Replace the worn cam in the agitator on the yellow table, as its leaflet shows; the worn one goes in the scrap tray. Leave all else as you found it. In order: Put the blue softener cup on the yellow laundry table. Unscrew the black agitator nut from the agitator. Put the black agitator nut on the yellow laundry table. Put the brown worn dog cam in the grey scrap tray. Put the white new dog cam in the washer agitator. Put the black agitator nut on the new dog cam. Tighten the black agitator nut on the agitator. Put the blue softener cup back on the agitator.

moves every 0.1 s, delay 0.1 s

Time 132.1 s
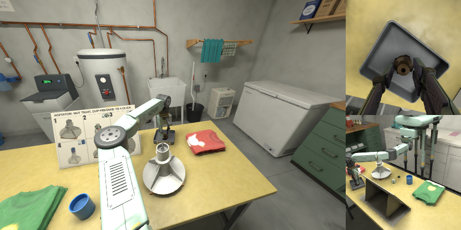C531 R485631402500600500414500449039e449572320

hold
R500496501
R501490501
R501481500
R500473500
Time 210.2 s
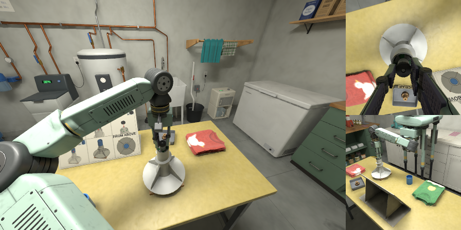C531 R488585336500600500400500500028e421554285

hold
hold
hold
R501497500500499500508
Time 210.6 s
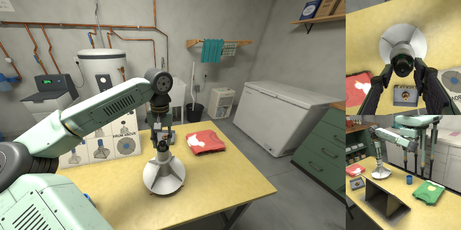C531 R488585336500600500400500502042e421555285

R501493500
R500487500500497500513
R500483499500494500500
R500485499500494500500
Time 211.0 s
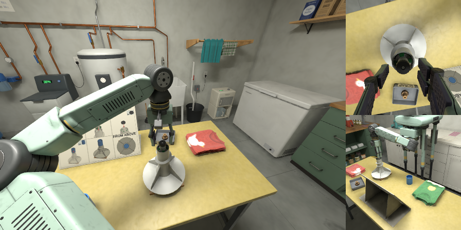C531 R488582336500600500400500498061e422553285

R501492500
R500498500
R500500500
hold
R496500498500499500524
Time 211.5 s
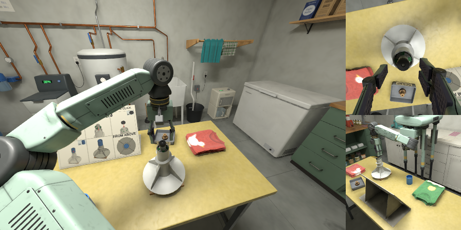C531 R488579336500600500400500494061e423550284

R489500495500496500500
R482500492500493500500e491500482
R478500490499492500500
R476500488499491500500
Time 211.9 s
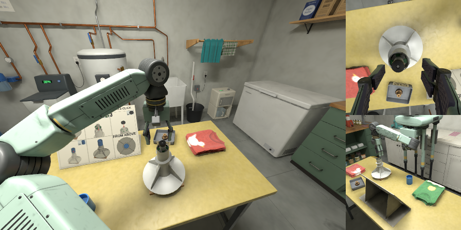C531 R485579334500600500401500489075e421551280

R474501488500490500500e490494467
R471502487500489501500e492488460
R469502486500489501500
R468504485500488500500
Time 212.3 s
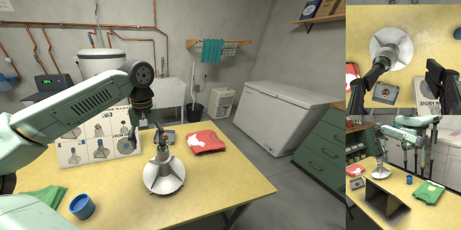C531 R474579329499600500403499475085e416549267

R465506485500487500500e489508466
R464507483500486500500
R463509482500486500500e496499457
R463511481500486500500e500495454
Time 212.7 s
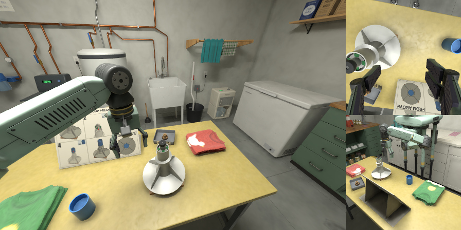C531 R460581323500600500409500458085e412552253

R464512481499486500500
R464514481500485500500
R463517483500485501500
R464518483500485501500e500511469
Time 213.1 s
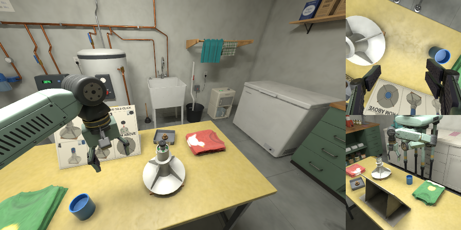C531 R445586315500600500419500441085e411553236

R467518484499486500500e503506470
R469519484500486500500e509496468
R471519486500486501500e510494471
R473519486500487501500
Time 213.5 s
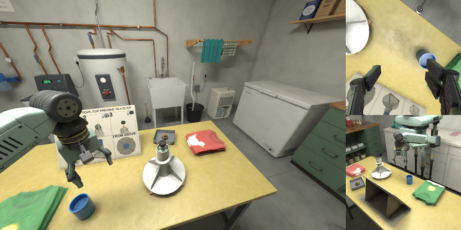C531 R431594308500600500433500426085e413556223

R476520486500489500500
R479522487500490500500
R482524488500491501500
R484525489500492501500
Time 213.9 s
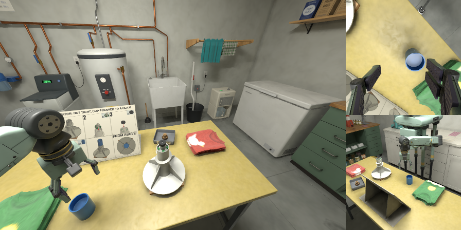C531 R421602302500600500447500415085e415558214

R486525491500493500500
R488523493500493500500
R490521494500494500500
R493516496500496500500
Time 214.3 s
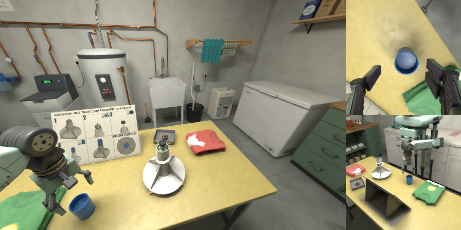C531 R415612298500600500456500410085e415563209

hold
hold
R500500500
hold
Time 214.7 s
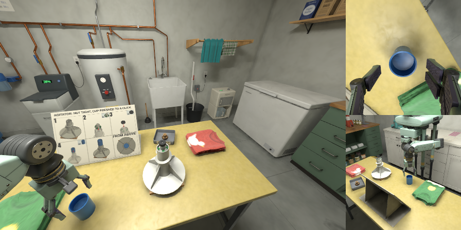C531 R414616297500600500459500409085e415566208

R500503500
R501508500
R501515500500500500496
R500520500
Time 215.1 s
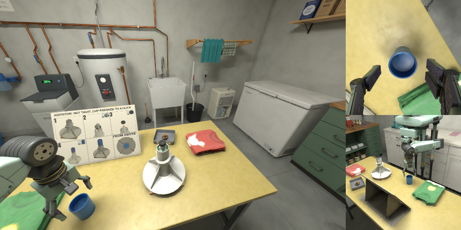C531 R414618297500600500459500409085e415566208

R500521500500500500492
R500519500
R501516500
R501511500e500501499
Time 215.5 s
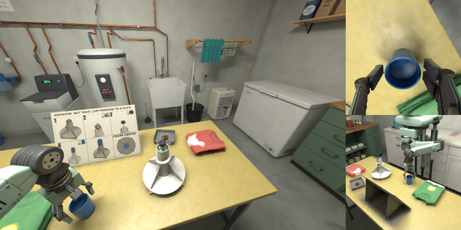C531 R414626297500600499459499409076e414570208

R500506500
hold
R500501501500500500503
hold
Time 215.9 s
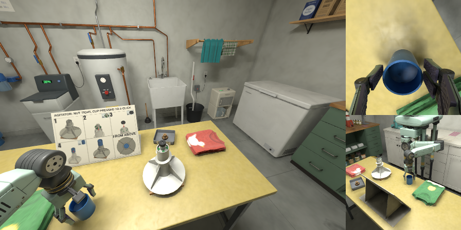C531 R414629297500600500459500409077e414571208

R500500500500500500460
R500500499500500500460
R500500500500500500460
R500500500500500500460
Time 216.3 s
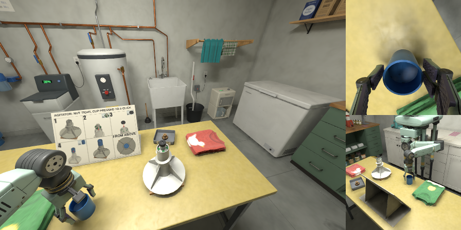C531 R414629297500600500459500409069e414571208

R500500500500500500460
R500500500500500500490
R500500500500500500490
R500500500500500500490
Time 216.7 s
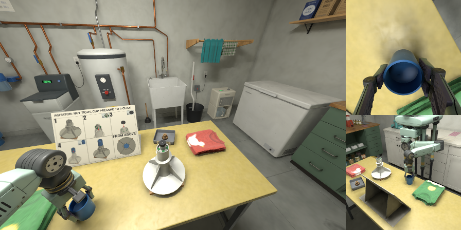C531 R414629298500600500459500409059e414571208

hold
hold
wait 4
R501492500
R502483500
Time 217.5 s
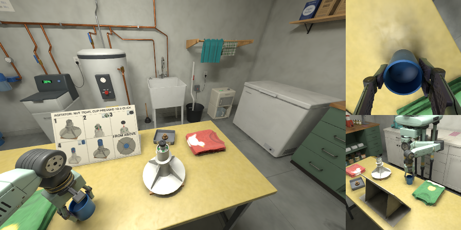C531 R414629297500600500459500409058e414571208

R503476501500501500500
R503474502500502500500
R504473503500502500500
R506471503500502500500
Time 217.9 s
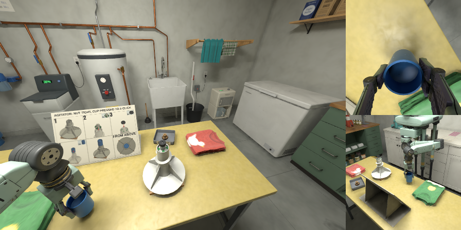C531 R415621298500600500458500409058e414567208

R507470503500502500500
R508471504500502500500
R509471505500503500500
R511471507500504500500
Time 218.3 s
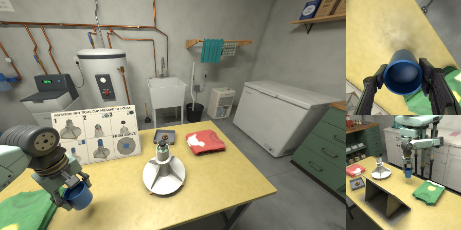C531 R418609299499600500456500410058e415561210

R514469509500505500500
R518469510500505500500
R521470512500506500500
R523470513500506499500
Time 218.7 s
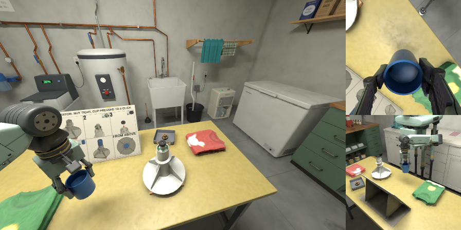C531 R423596303499600500450500413058e415555215

R526469514499506499500
R528469516500506500500e499487528
R531471518500506500500e495495534
R532474519500506500500e495497537
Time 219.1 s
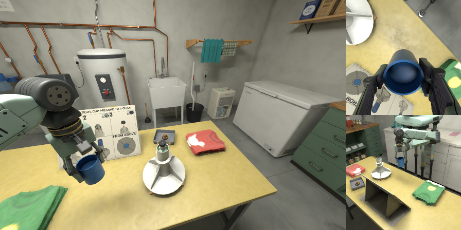C531 R434583308499600500443499418058e415548224

R533477520500506499500e497495539
R535480520500506500500
R535483518500506500500
R535485517500506500500e504492535
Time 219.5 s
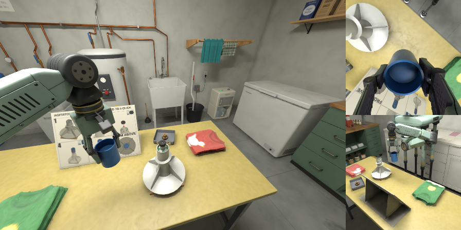C531 R447574316499600500436499423058e415545240

R534488517500506499500
R532492516500506499500
R532494515500506500500e507497531
R533495514501505500500
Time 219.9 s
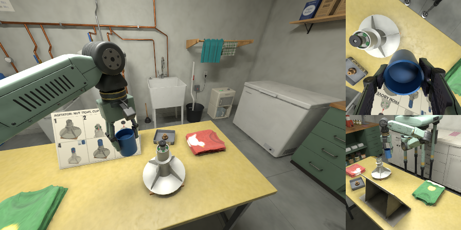C531 R461569323499600499430499429058e417542253

R532497514501505500500
R531497514500505500500
R530497513500505499500
R528498512500505499500
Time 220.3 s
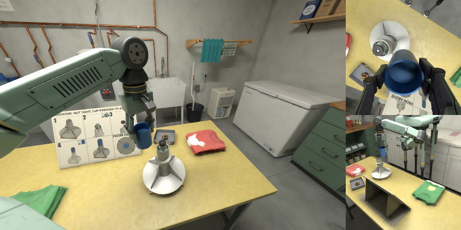C531 R474567329499600500425499434058e421539265

R525501510
R523504510500503500500
R519508509500503500500e505503520
R515510508501503500500e501512521
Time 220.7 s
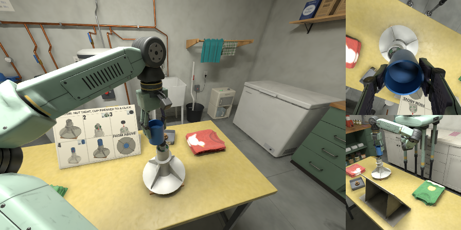C531 R485567334499600499421499438058e426536274

R509512504
R504514501
R501514499
R499513500
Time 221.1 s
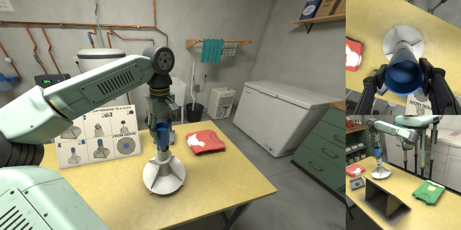C531 R489572336499600500420499441058e426540279

R499511501
R500508500
R501504500
R500501500
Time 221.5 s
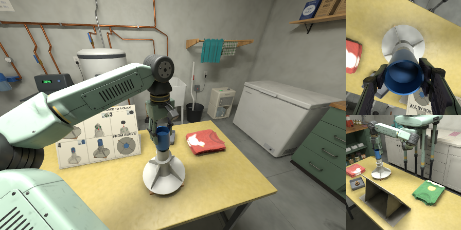C531 R489577336499600500420499440058e424543279

hold
hold
R500501500
R499502501
R499504501
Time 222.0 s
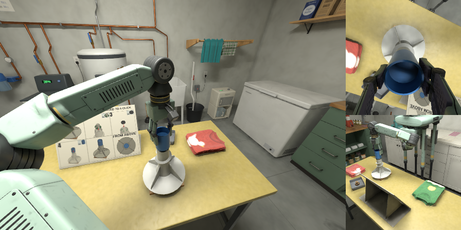C531 R489577336499600500420499440058e424543280

R499504500
R499505500
R499504500
R500504500
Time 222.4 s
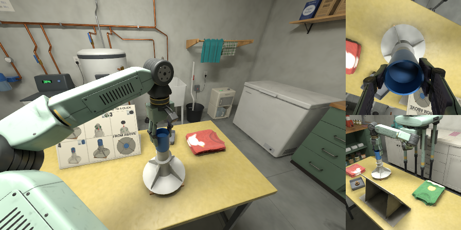C531 R488579336499600500420499441058e424544280

R500503500
R500502500
R501502500
R501502500
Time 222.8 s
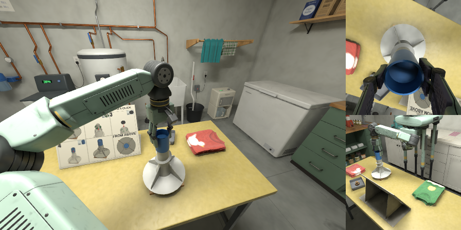C531 R488580336499600500420499441058e423544280

R501503500
R500503500
hold
R499502500
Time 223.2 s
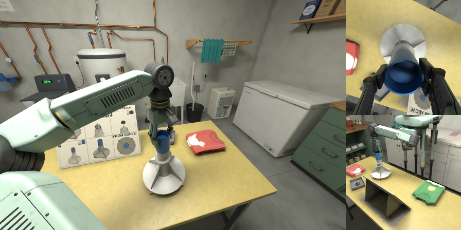C531 R489581336499600500420499440058e423545280

R500502500
R500502500
R500502500
R500502500
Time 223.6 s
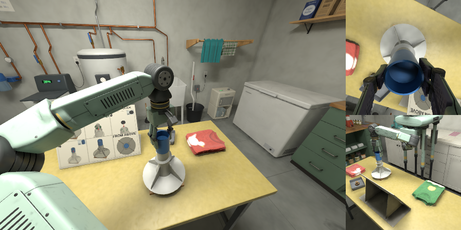C531 R488582336499600500420499441058e423545280

R501502500
R501502500
R500502500
R499502500
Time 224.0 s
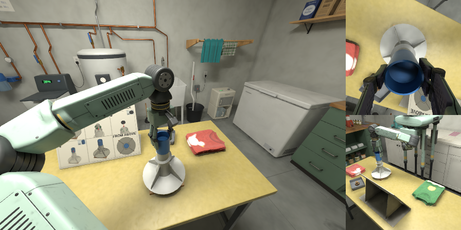C531 R489583336499600500420499441058e423545280

R500502500
hold
R500500500
hold
hold
hold
hold
hold
hold
R500499500
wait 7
R500499500500500500527
hold
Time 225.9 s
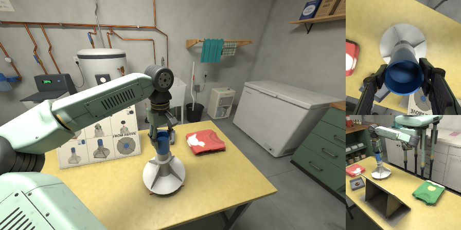C531 R489583336499600500420499441058e423546280

hold
hold
hold
hold
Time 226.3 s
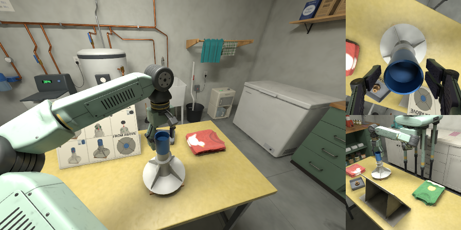C531 R489583336499600500420499441086e423546280

R500495500500500500535
R500487500
R500479500
R500474500
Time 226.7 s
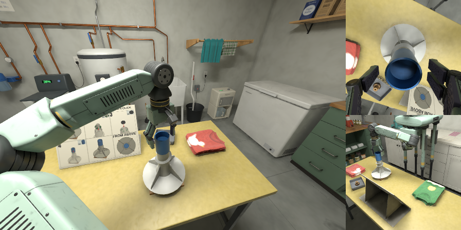C531 R489580336499600500420500441096e423545280

R499472499
R499472498500499500500
R495473493499498500500
R489473486499497499500
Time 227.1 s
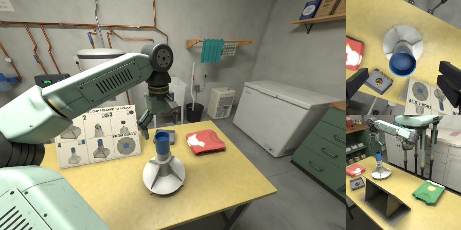C531 R488568336499600500420500440120e426540280

R483476479500496499500
R480483475500496500500
R480490474500495500500e490499472
R480494474499495500500
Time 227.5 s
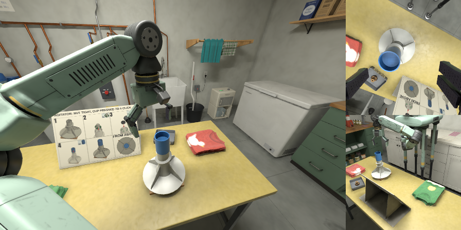C531 R481560327500600500423500436120e424538272

R479496475499494500500
R477498476499495500500
R477498477499495500500e491504470
R478498478499495501500e495499466
